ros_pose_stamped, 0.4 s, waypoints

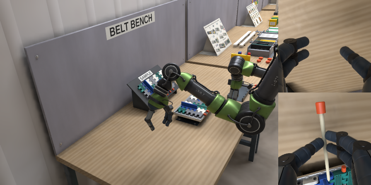R 362 -183 906, 0 24 -97, 1 97 24, 1, tips 0 -9 145, 12 9 147, -12 9 146. L 528 338 1021, 0 0 -100, 43 90 0, 50, tips 0 34 146, 12 -33 147, -12 -33 147. Base. Camera 36 1111 1641, 54 -71 -45, -82 -57 -8
right_pose: {position: {x: 0.3617, y: -0.1834, z: 0.9056}, orientation: {x: 0.005, y: 0.993, z: 0.120, w: 0.001}}
right_gripper: {position: 0.0010}
right_thumb: {thumb_x: 0.0000, thumb_y: -0.0094, thumb_z: 0.1449}
right_index: {index_x: 0.0115, index_y: 0.0086, index_z: 0.1467}
right_middle: {middle_x: -0.0115, middle_y: 0.0087, middle_z: 0.1462}
left_pose: {position: {x: 0.5280, y: 0.3380, z: 1.0213}, orientation: {x: 0.219, y: 0.976, z: -0.001, w: 0.002}}
left_gripper: {position: 0.0502}
left_thumb: {thumb_x: 0.0000, thumb_y: 0.0342, thumb_z: 0.1456}
left_index: {index_x: 0.0115, index_y: -0.0331, index_z: 0.1468}
left_middle: {middle_x: -0.0115, middle_y: -0.0331, middle_z: 0.1466}
base: {forward: 0.0000, left: 0.0000, turn_left: 0.000}

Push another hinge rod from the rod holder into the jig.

right_pose: {position: {x: 0.3618, y: -0.1723, z: 0.8816}, orientation: {x: 0.006, y: 0.992, z: 0.128, w: 0.000}}
right_gripper: {position: 0.0000}
right_thumb: {thumb_x: 0.0000, thumb_y: 0.0054, thumb_z: 0.1378}
right_index: {index_x: 0.0115, index_y: -0.0037, index_z: 0.1413}
right_middle: {middle_x: -0.0115, middle_y: -0.0026, middle_z: 0.1410}
left_pose: {position: {x: 0.5277, y: 0.3377, z: 1.0215}, orientation: {x: 0.219, y: 0.976, z: -0.002, w: 0.002}}
left_gripper: {position: 0.0501}
left_thumb: {thumb_x: 0.0000, thumb_y: 0.0342, thumb_z: 0.1455}
left_index: {index_x: 0.0115, index_y: -0.0332, index_z: 0.1467}
left_middle: {middle_x: -0.0115, middle_y: -0.0332, middle_z: 0.1465}
base: {forward: -0.0001, left: 0.0001, turn_left: 0.000}
